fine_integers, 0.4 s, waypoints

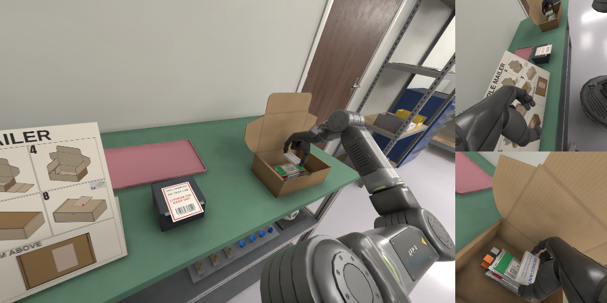R 171 -734 89, 0 0 -100, 86 -50 0, 44, tips 14 6 125, 16 86 125, 6 45 63, -10 42 56, -22 42 51. L 429 77 264, -5 17 -98, -25 95 17, 41, tips 15 -19 124, 24 -75 125, 7 -75 125, -10 -40 66, -21 -39 59. Base. Head -58 28. Camera 125 -80 461, 37 -75 -55, -84 -52 14
17148,-73420,8943,27240,15626,26,4425,1366,636,12471,1560,8633,12540,633,4490,6277,-1011,4238,5610,-2173,4153,5129,42904,7680,26403,3951,-30776,-2664,4149,1465,-1851,12420,2361,-7513,12519,683,-7487,12535,-983,-3997,6593,-2146,-3904,5929,0,0,0,-10196,4955

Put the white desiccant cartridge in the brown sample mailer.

17173,-73518,5449,27246,15614,38,2950,1505,1972,12457,1600,7453,12525,635,4492,6269,-1061,4195,5654,-2108,4081,5159,42915,7663,26396,3950,-30770,-2683,4129,1478,-1826,12421,2358,-7519,12517,679,-7493,12532,-987,-3990,6593,-2119,-3906,5907,-8,-4,-1,-10190,4955
